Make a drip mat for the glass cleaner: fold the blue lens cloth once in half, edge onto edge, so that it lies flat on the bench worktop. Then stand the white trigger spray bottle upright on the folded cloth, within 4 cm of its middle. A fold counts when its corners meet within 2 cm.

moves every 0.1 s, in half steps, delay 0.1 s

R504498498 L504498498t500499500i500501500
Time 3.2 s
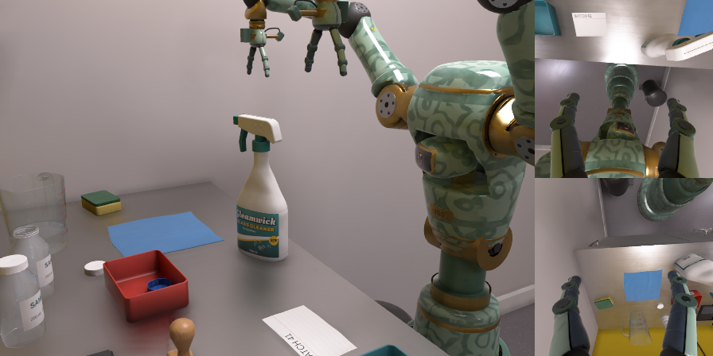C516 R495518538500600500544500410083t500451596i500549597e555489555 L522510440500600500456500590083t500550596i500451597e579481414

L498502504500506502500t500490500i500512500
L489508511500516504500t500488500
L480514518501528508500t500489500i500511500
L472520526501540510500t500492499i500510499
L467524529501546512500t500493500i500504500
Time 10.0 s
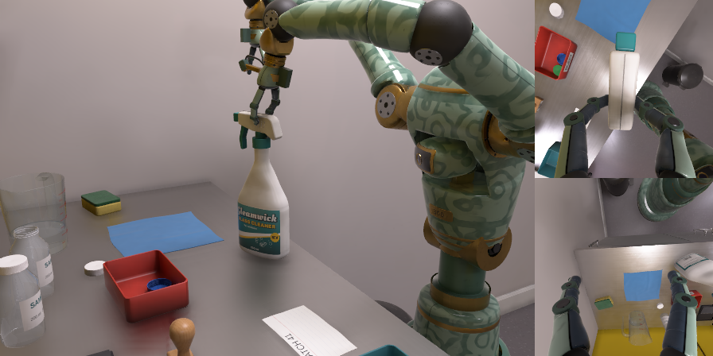C516 R495518538500600500544500410083t500450596i500549597e555489555 L497534461479597515559500581017t500512595i500484596e559498419

L503492492
L501494488
L501494484500498502500
L500494476500492502500
L497494470500486500500
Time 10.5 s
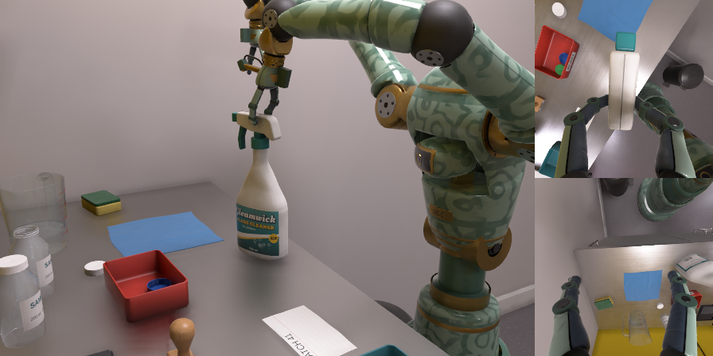C516 R495518538500600500544500410083t500450596i500549597e555489555 L497533459479597515558500581017t500512595i500484596e559498418

L495494461500478500500e502496496
L494492455500472500500e504494494
L492492449500470500500e503498492
L491494445500468500500
L491492445500468502500
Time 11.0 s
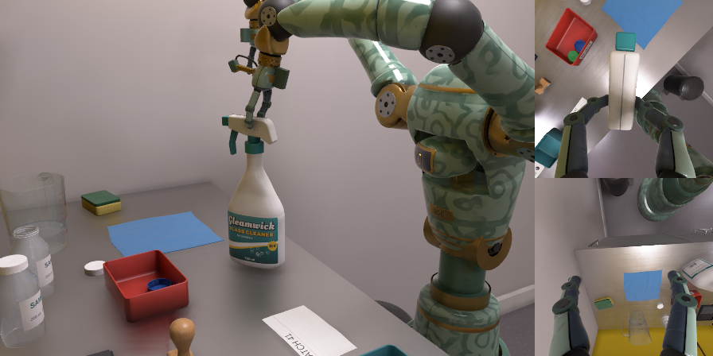C516 R495518538500600500544500410083t500450596i500549597e555489555 L494533448476597510540500592017t500512595i500484596e561497415

L492492447500468502500t500473481i500539467
L492492451500470500500
L494494453500472500500
L495494461500476500500
L497494468500484500500
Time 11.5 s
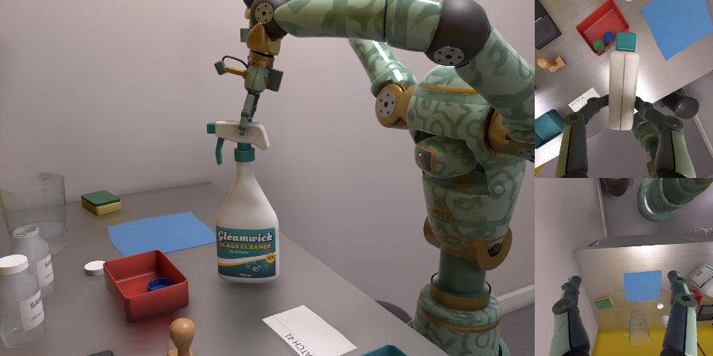C516 R495518538500600500544500410083t500450596i500549597e555489555 L490533434474597503511500599017t500512595i500484596e562497412

L498498476498492500500
L502504482
L503508490
L503508492
L504504494
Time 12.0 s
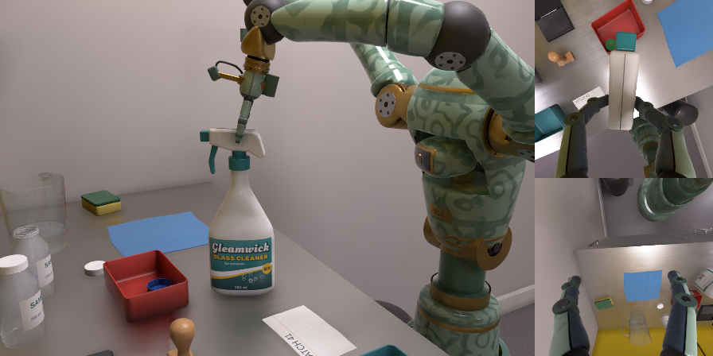C516 R495518538500600500544500410083t500450596i500549597e555489555 L489535428474597500503500600017t500512595i500484596e561499411

hold
hold
hold
R502498500
R503502508
R506508519498498502500
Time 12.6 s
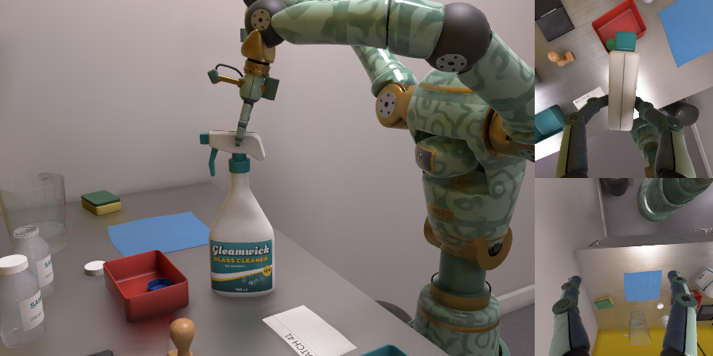C516 R495518538500600500544500410083t500450596i500549597e555489555 L489535427474597500503500600017t500512595i500484596e561499410

R507514533494494501500
R508522543492492501500
R508532551490488501500
R508544551488484501500e505554541
R506558549488480501500e500566542
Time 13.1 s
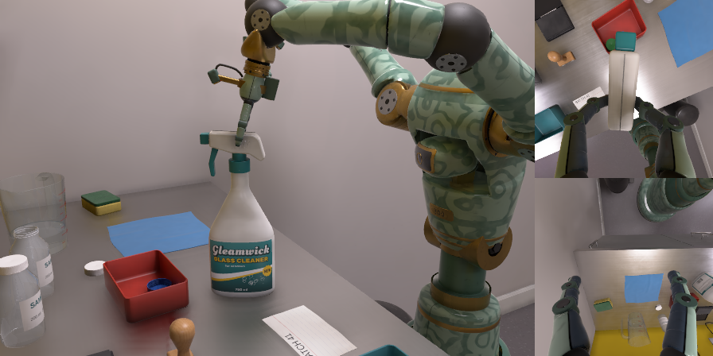C516 R496524548499600494550495413083t500450596i500549597e557496562 L489535427474597500503500600017t500512595i500484596e561499410

R501570538488472501500e493576540
R494578524486464501500e483584533
R486584505486458503500e474584522
R477584482490450505500e463584511
R469578459494442505500e446582497
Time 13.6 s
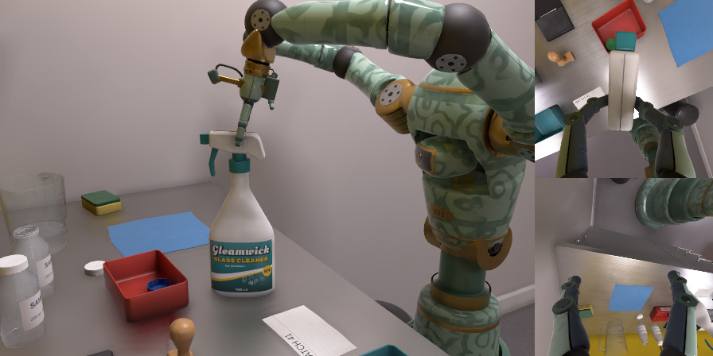C516 R494544557502598481573485433083t500450596i500549597e555517572 L489535427474597500503500600017t500512595i500484596e561500410

R461566439495436508500e437572485
R455550420499432512500
R452532404505428516500e423548457 Le494504503
R453516392509428517500e420530447
R456502380513432517500e419508435
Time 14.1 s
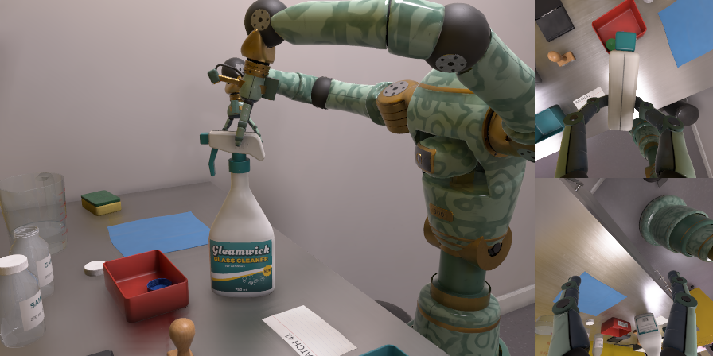C516 R482561538506598481599492489083t500450596i500549597e538535566 L489535427474597500503500600017t500512595i500484596e561500410

R464496375517436515500e424490427
R474486377523442516500e432478422
R481478390527448516500e444466421 Le496502506
R488470405527454518500e458458426 Lt500473482i500539466
R492464423527462518500e469452433 L504498500
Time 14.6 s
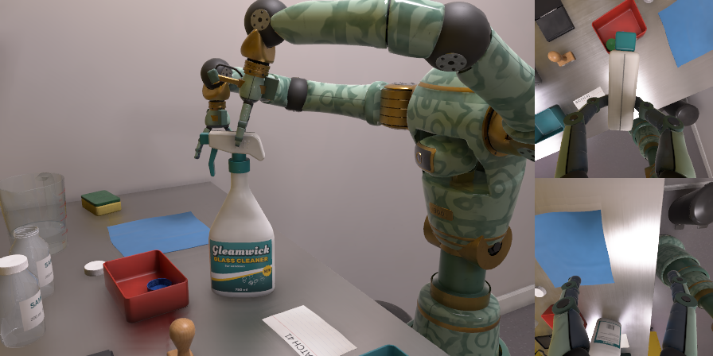C516 R472560506497600502588502547083t500450596i500549597e519532547 L489535427474597500503500600017t500512595i500484596e561499410

R495464439527468518500e479454442
R496466453523476518500e486458451
R499472466519482514500e491470461
R500480478513488509500e494482471
R501488488506494504500e497488484
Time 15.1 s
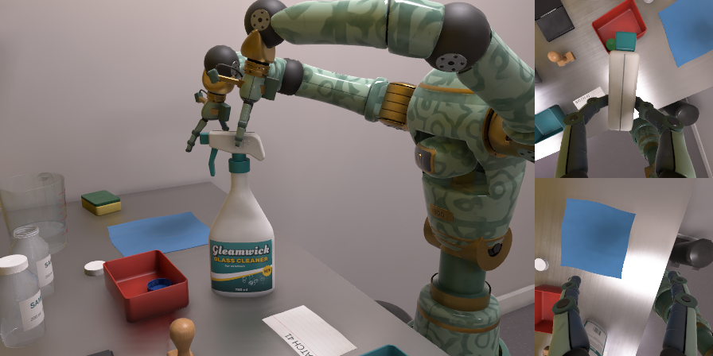C516 R469551490478595522571500570083t500450596i500549597e514520533 L489535427474597500503500600017t500512595i500484596e561499410

R502494496502498502500
hold
hold
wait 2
R506498499
R508496499
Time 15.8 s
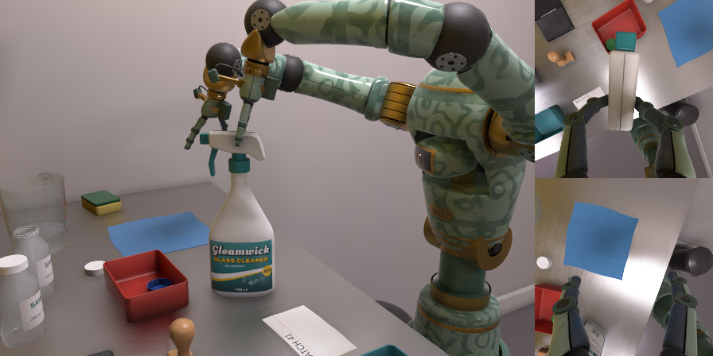C516 R469550489475594524569500572083t500450596i500549597e514518532 L489535427474597500503500600017t500512595i500484596e561499410

hold
hold
R502500498t500501500i500499500 Lt500474484i500538468
R497512490502502502500t500510500i500488500 L504500498t500486494i500523489
R492524481504502504500t500512500 L504498498t500501500i500500501
R488532477504502504500t500511500i500489500 Lt500502500i500498500
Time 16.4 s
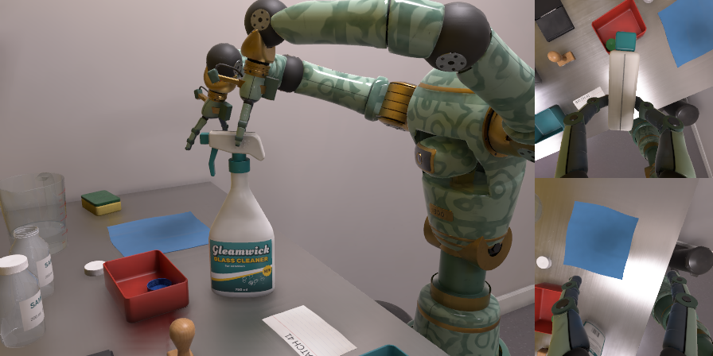C516 R469551488475594524570500572083t500453597i500546597e513519531 L489535427474597500503500600018t500513595i500484596e561499410

R488534477506504504500t500508499i500490499 Lt500504500i500496500
R488534477506504504500t500506500i500489500 Lt500512500i500488499
R488532477504504504500t500506500i500489500 L504494500t500515500i500488500
R488532477504504504500t500506500i500488500 L510478501i500492500
R488532479506504504500t500506500i500489500 L522464504t500505500
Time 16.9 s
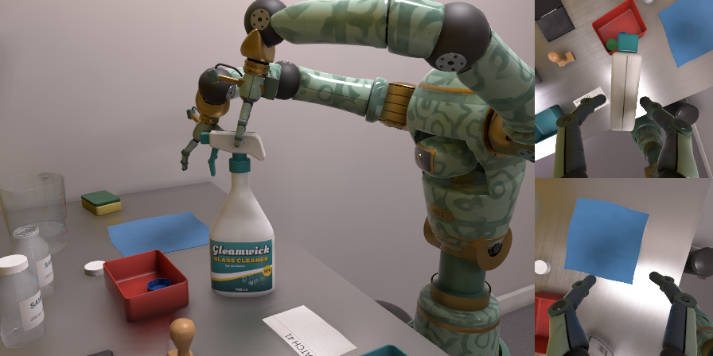C516 R464560482472592529572500569051t500467597i500529597e511522523 L489535427474597500503500600038t500524596i500475596e561499411

R488534477506502504500t500507500i500495500 L543466516
R488534477503502506500t500507500i500496500 L564476529t500499501
R488532477503504506500t500505500 L579490543502500500500e550460482
R488532477504504504500t500505500 L586506549502502502500
R488534477506504504500t500502499i500497499 L580532549501508508500
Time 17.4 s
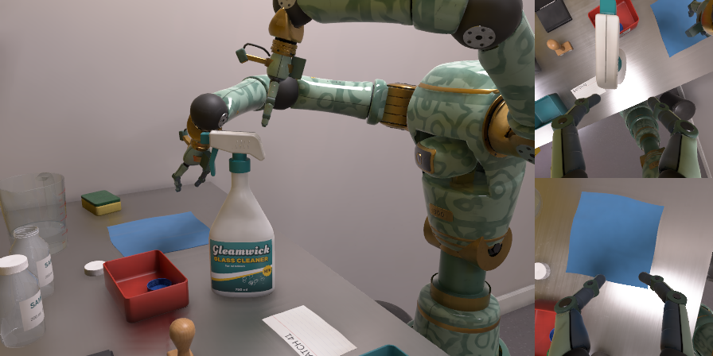C516 R460570476469589534574500567032t500477597i500519597e509527514 L501528434474597501503500600046t500529596i500472596e571490407

R488534477506504504500t500508498i500488496 L568556546503516514500
R486534477504504504500t500501500i500499500 L555574539504520518500
R486532479504502504500t500507499i500492498 L545586534504522518500
R488530481504502504500t500499501i500506502 L542590532502524518500e498502498
R491528483504502504500 L540584531502522518500
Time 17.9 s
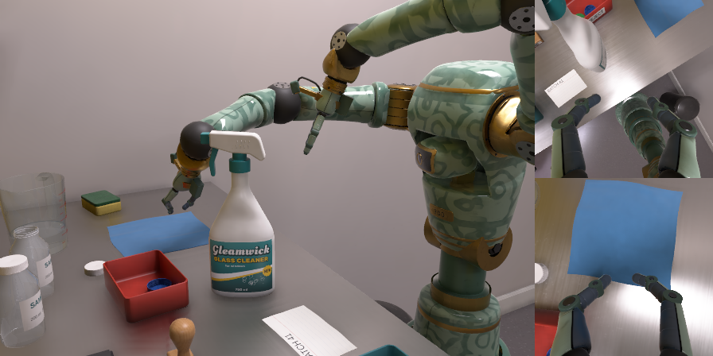C516 R455580470467586539576500565020t500482596i500514596e508533502 L518545445462592508518499598046t500529597i500472596e579487401

R497516490 L532568527503518516500
L524548520503514510500
Ri500501500 L513526511
L506508502502502502500
hold
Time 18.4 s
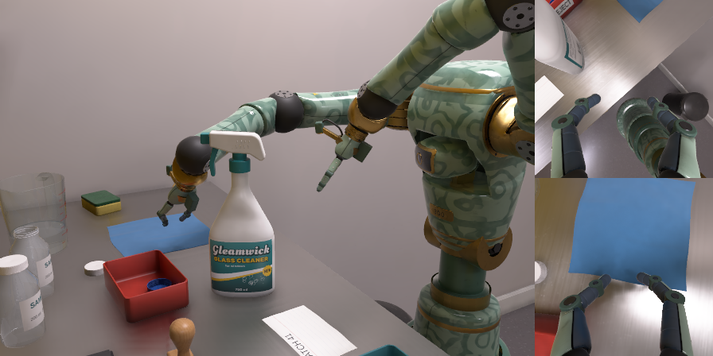C516 R454584467466585541577500564025t500482596i500518597e509536497 L525561452453587516532500595046t500529597i500472596e577487404

L502498500
hold
L502498500
R504498502
R504496504
hold
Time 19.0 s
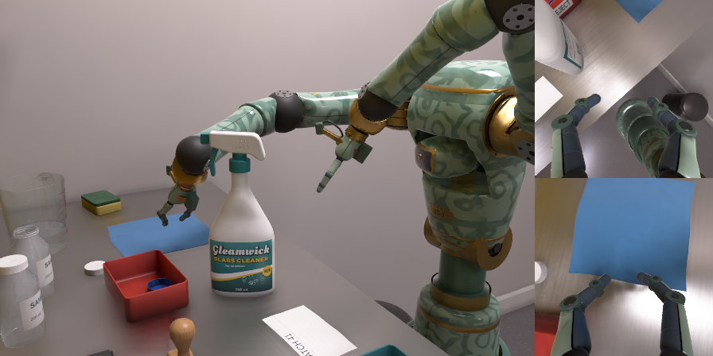C516 R454584467466585541577500564025t500482596i500518597e509535497 L525561452453587517532499595046t500529597i500472596e577487404

hold
hold
R502518502
R499536506
R499540508
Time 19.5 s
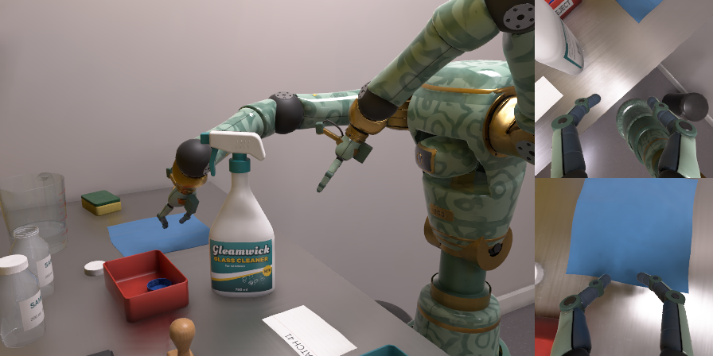C516 R453587468466585541577500564025t500482596i500518597e509536497 L525561452453587517532500595046t500529597i500472596e577487404

R501540508500498500500
R501534506
R502524502
R504520500
R504516500
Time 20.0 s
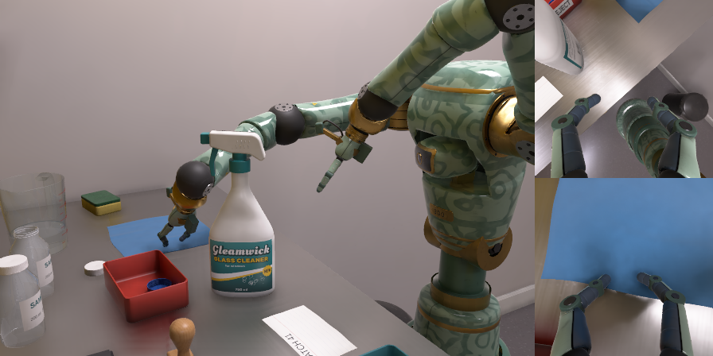C516 R453596469466585541576500565025t500482596i500518597e510542496 L525561452453587517532500595046t500529597i500472596e577487404

R504510500
hold
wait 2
Rt500505500i500495500
hold
hold
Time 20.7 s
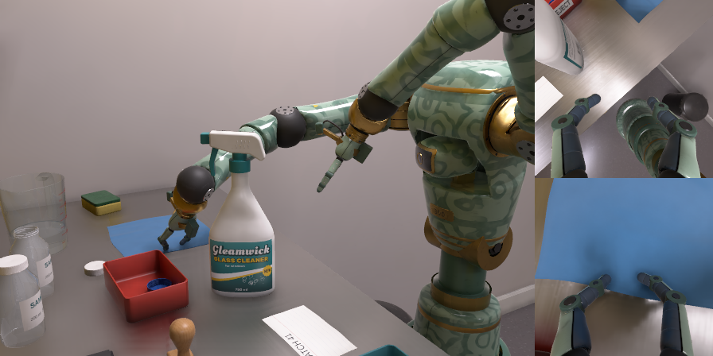C516 R453598469466585541576500565024t500483596i500518597e510543495 L525561451453587517532500595046t500529597i500472596e577487404

Rt500505500i500495500
Rt500505500i500495500
R506502504500500500500i500495500
Rt500505500i500495500
Rt500505500i500495500
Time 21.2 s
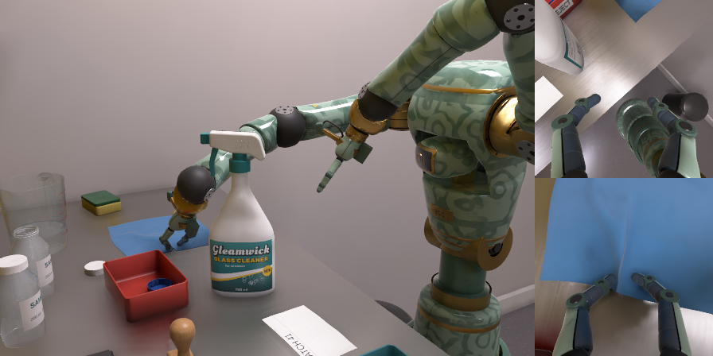C516 R453598469465585540576500565013t500488597i500512597e510543495 L525561451453587517532499595046t500529597i500472596e577487404

R504504502t500505500i500495500
Rt500506500i500495500
Rt500506500i500495500
Rt500506500i500495500
Rt500507499i500495500
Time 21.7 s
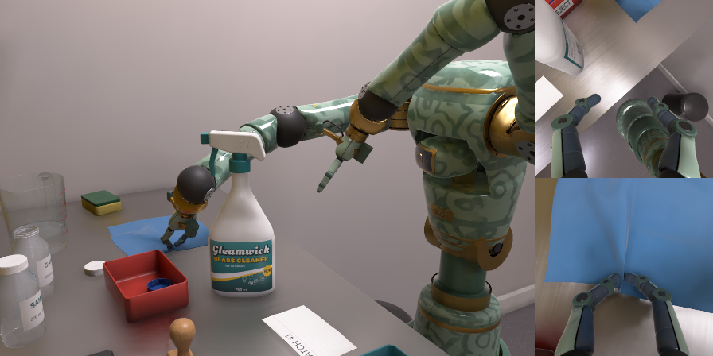C516 R453597469465585540576501565002t500492597i500505597e510543495 L525561451453586517532499595046t500529597i500472596e577487404

Rt500507499i500494500
Rt500508499i500493500
Ri500493499
Rt500507497i500492497
Rt500513494i500484492
Rt500517491i500479488
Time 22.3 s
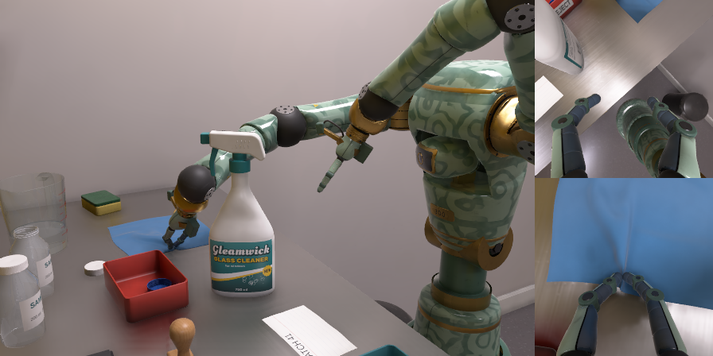C516 R453597469465585540576501565000t500493599i500503599e510543495 L525561451453586517532499595046t500529597i500472596e577487404

Ri500480488
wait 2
R505498506
R507492507498498496500
R513490507495492494500
R523490508491486491500t500514494i500485492
R529492508487482487500t500511495i500488494
